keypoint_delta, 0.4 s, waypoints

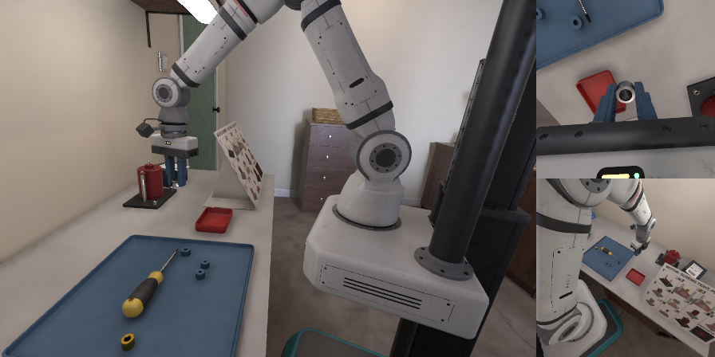R -233 230 635, -1 100 0, -94 -1 34, 23. Base. Camera 1164, 2 31 95, 100 -6 0

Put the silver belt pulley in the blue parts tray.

R566528453480500507522501491
